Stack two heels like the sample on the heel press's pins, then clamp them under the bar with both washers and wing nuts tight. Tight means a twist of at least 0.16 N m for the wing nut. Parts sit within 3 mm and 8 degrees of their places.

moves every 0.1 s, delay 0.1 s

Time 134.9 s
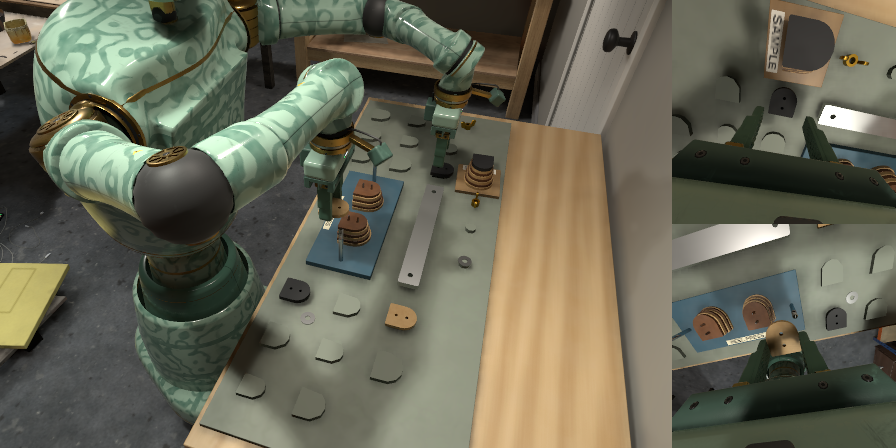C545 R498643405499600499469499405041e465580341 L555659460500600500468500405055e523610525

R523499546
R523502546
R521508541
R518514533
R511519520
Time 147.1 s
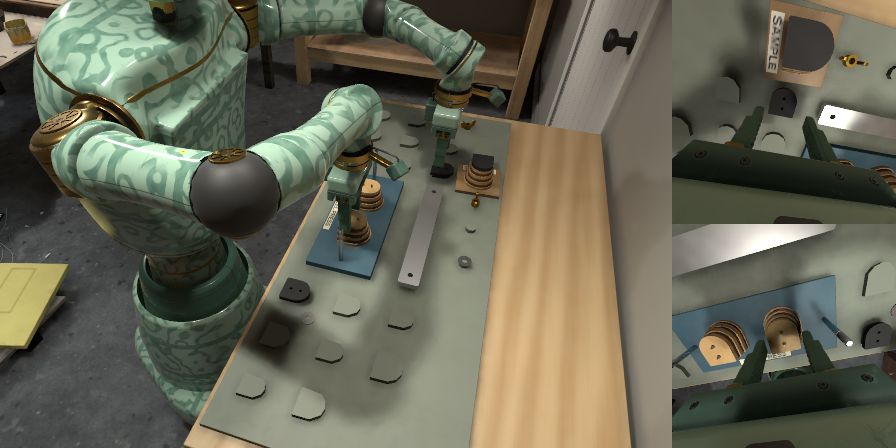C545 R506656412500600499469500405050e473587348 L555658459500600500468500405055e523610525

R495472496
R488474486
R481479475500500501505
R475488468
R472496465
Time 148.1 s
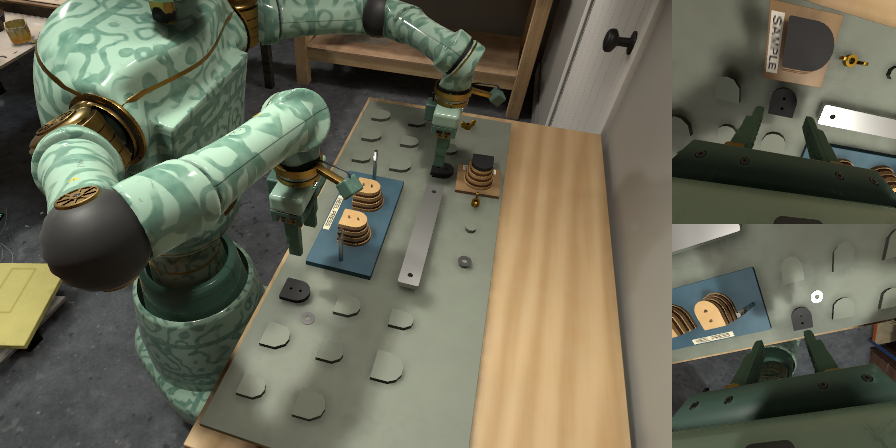C545 R485645385500600500469500405055e446581326 L555658459500600500468500405055e523610525

R487527485
R494527493
R498522498
R500515500
R499510500
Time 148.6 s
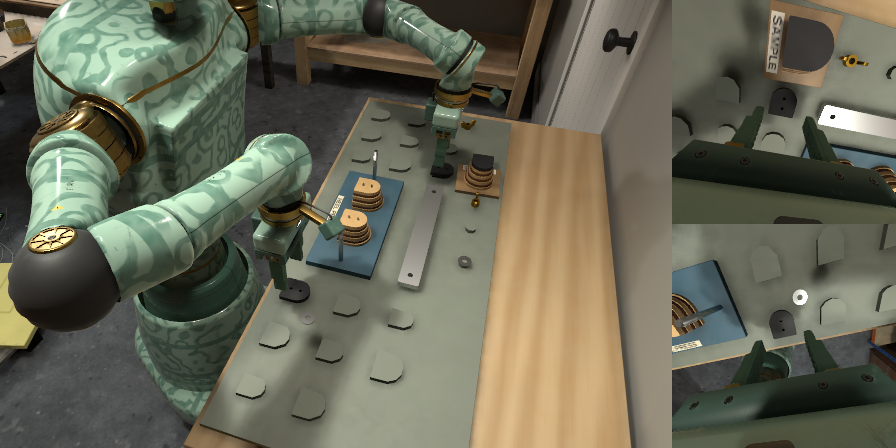C545 R481657379500600499469499405055e439588320 L555658460500600500468500405055e523610525

hold
R500501500
hold
hold
hold
L499505501500500500496
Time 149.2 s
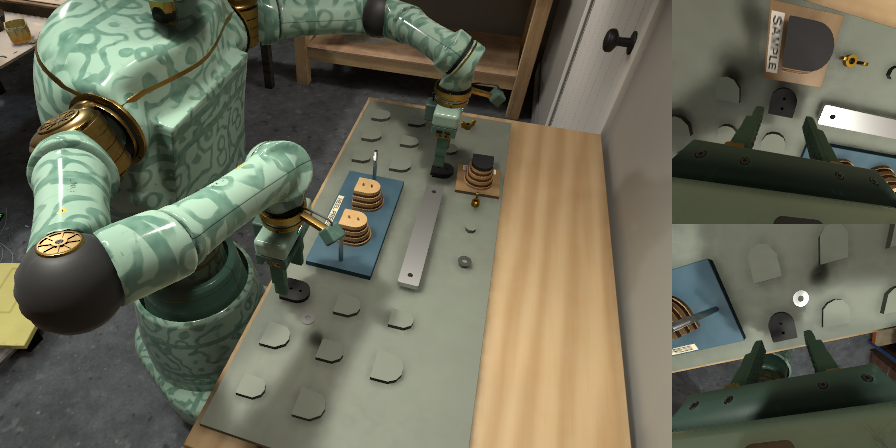C545 R481659379500600499468499405055e440590320 L555658460500600500468500405055e523610525

L499511502500500500495
L499515503
L499516502
L500514501
L500510501
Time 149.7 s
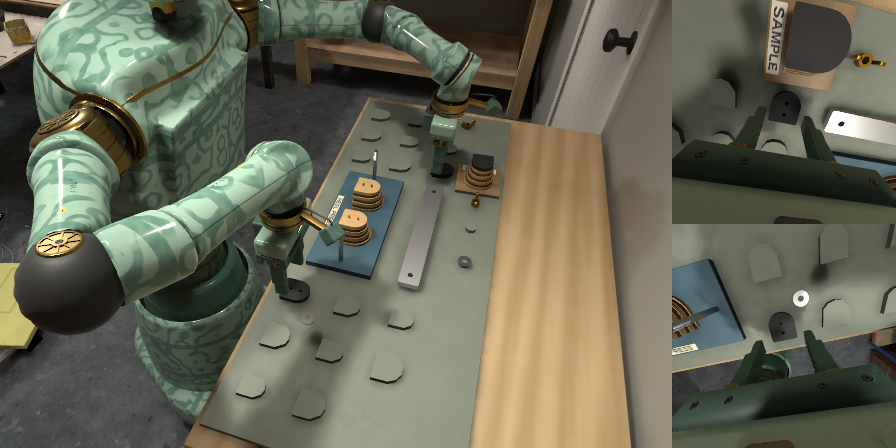C545 R481659379500600499468499405055e440590320 L554665460500600501468500405050e522613525

L499506501
L499503501
L500502500
hold
hold
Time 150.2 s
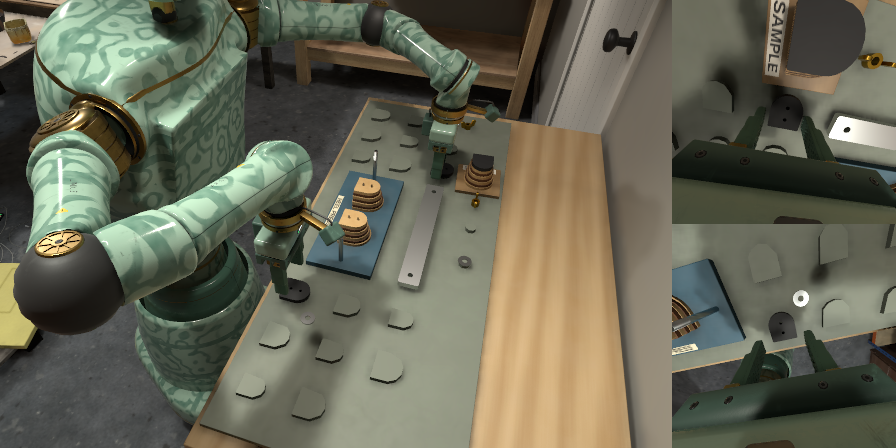C545 R481659379500600499468499405055e440590320 L555668461500600500468500405050e522615526

L499499500500500500483
hold
hold
hold
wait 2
L500493501500500500490
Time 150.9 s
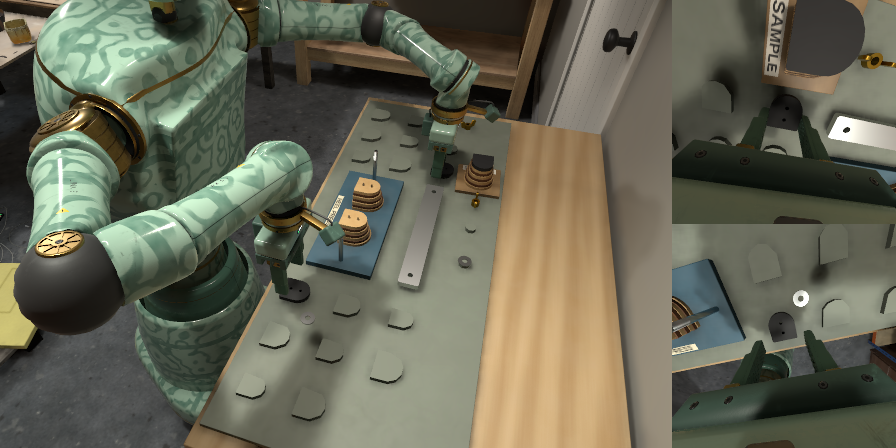C545 R481659379500600499468499405055e440590320 L555668460500600500468500405041e522615526

L500486501
L500476501
L499467501e502484501
L498457500
L495454497
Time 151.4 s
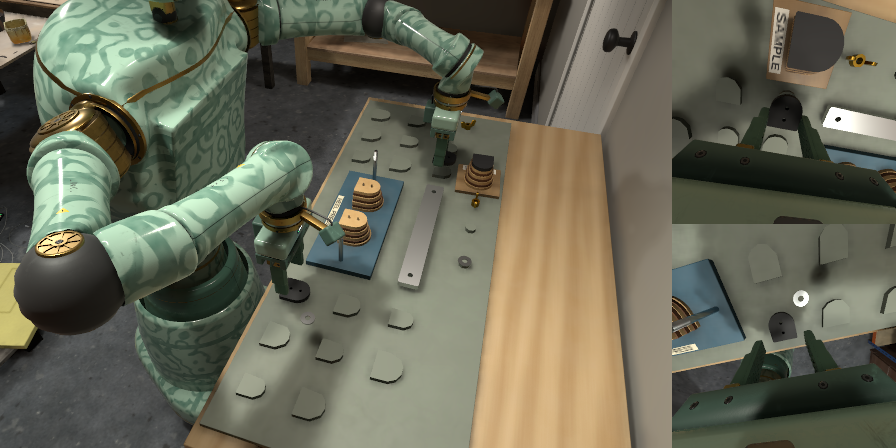C545 R481659379500600499468499405055e440590320 L555659461500600500468500405041e522610526

L483461489
L469474481
L462487475
L460497472
L459501472
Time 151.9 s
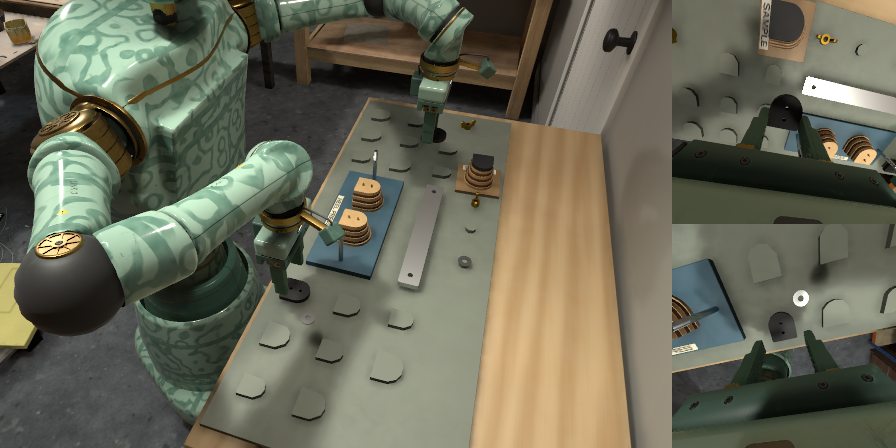C545 R481659379500600499468499405055e440590320 L544642454501600501468501405041e523598523

L458501473e502497481
L457499473
L458500474
L463506477
L471513481
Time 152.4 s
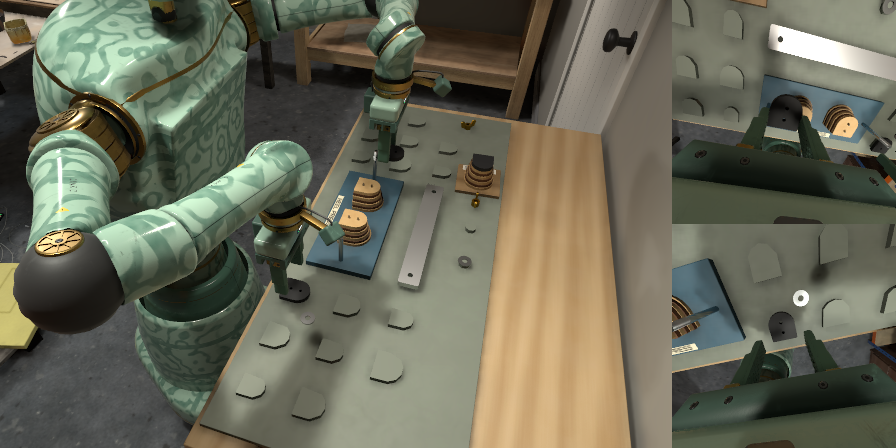C545 R481659379500600499469499405055e440590320 L522642439501600501468501405041e524594511

L482518488
L491520496
L496516500
L499510501
L500504500
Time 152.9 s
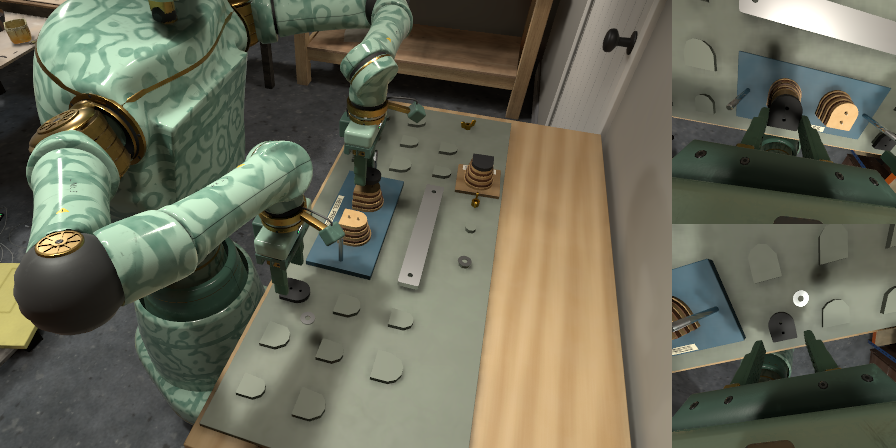C545 R481659379500600499468499405055e440590320 L513651434500600501468501405041e525598505

hold
L500500501
hold
hold
hold
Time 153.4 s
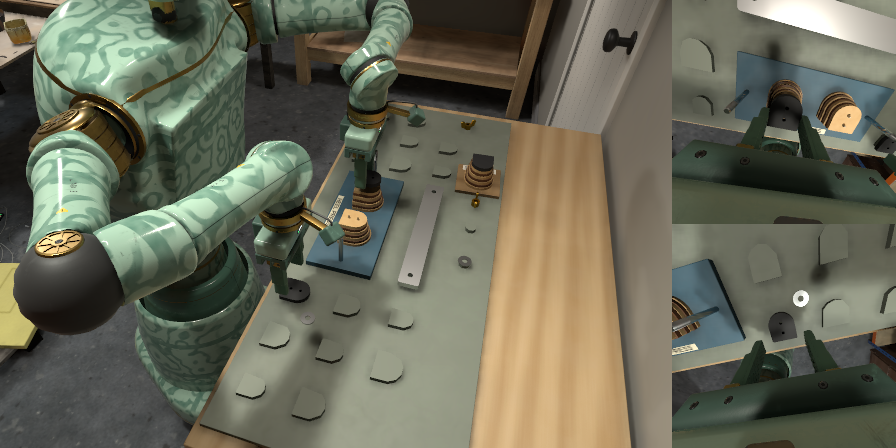C545 R481659379500600499468499405055e440590320 L513652434500600500468500405041e525599505

L499500500
L499503500e501507500
L499505500
L500505500
L499504500
L499505500
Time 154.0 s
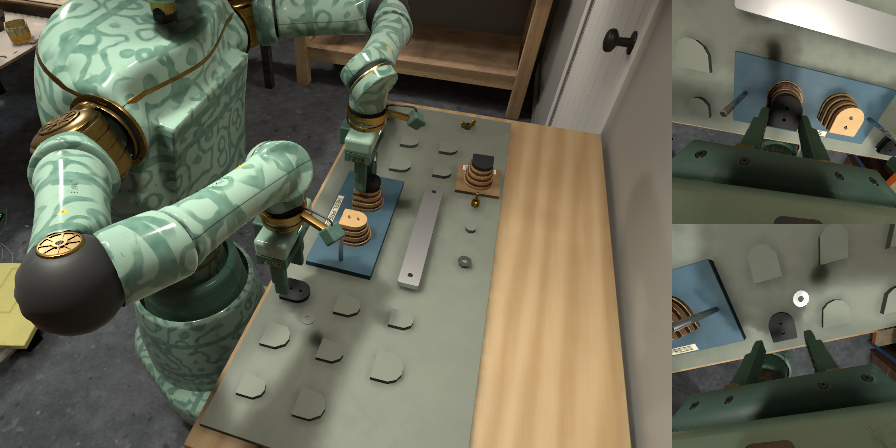C545 R481659379500600499468499405055e440590320 L513654434500600500468500405041e525602505

L499505501
L500504501499500500500
hold
L500501500
hold
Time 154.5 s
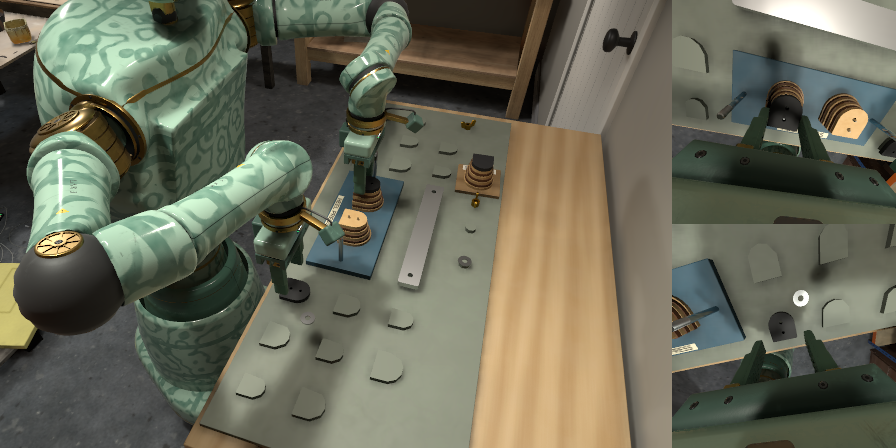C545 R481659379500600499468499405055e440590320 L513656434500600500468500405041e525603506

L500500500
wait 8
L500500500500500500515
L500500500500500500508
hold
L499499500
hold
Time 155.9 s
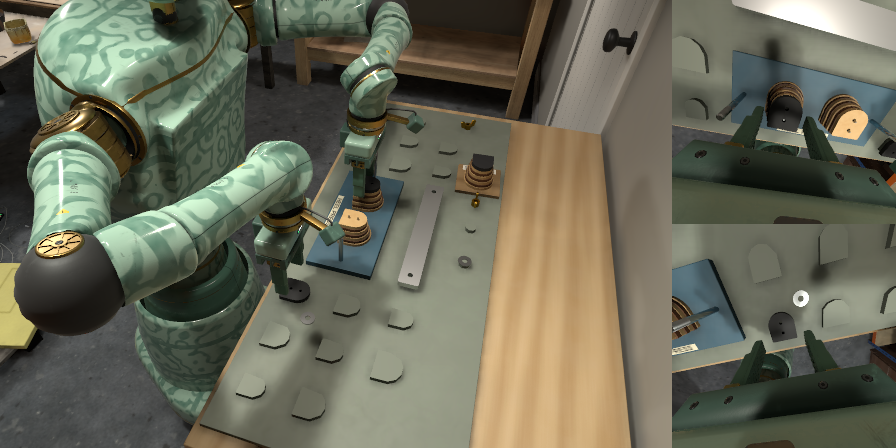C545 R481659379500600499468499405055e440590320 L513656434500600500468500405056e525603506

hold
hold
hold
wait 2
L500494500
L500488501
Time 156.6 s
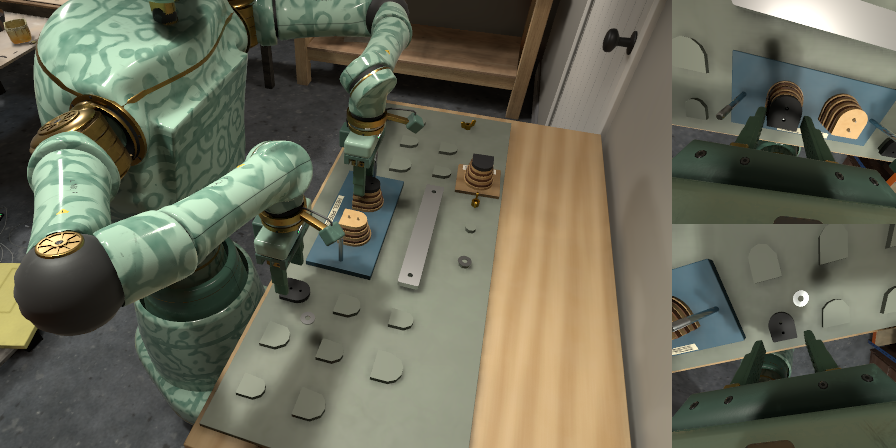C545 R481659379500600499468499405055e440590320 L513656434500600500468500405049e525603506

L502478503
L505472506
L516475516500498500500
L526482527500496500500
L531491534500494500500e497500534
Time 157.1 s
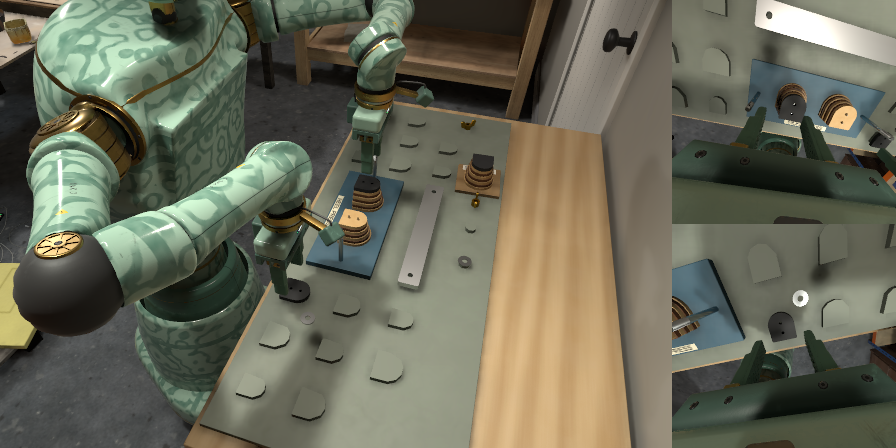C545 R481659379500600499468499405055e440590320 L518645439500600500470500405049e524595510

L532497536501492500497e496505534
L533500537501490500507
L533501537501490500500
L533502537500491500500
L534503536500491499495
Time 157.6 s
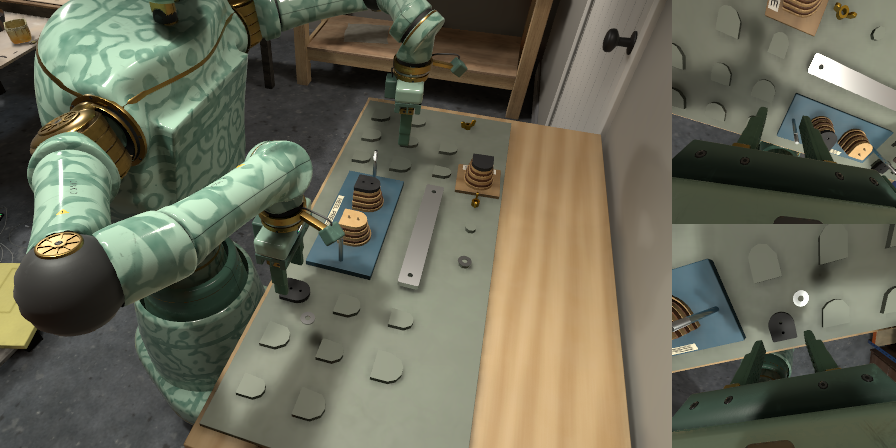C545 R481659379500600499468499405055e440590320 L535644458499600500485500401046e521596528

L533505536501490499500
L532506535501490500500
L533508535500490500500
L534509535500490499496
L534509535501491499500
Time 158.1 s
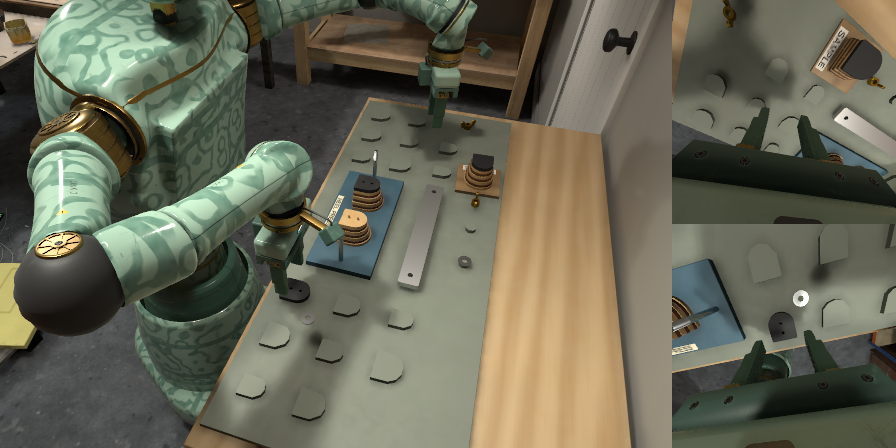C545 R481659379500600499468499405055e440590320 L554647477499600500503500400037e517600539

L534508534501491499500e497510506
L533508534500490500500
L532508534500490500500
L529510532500493499500
L525512527500496499500
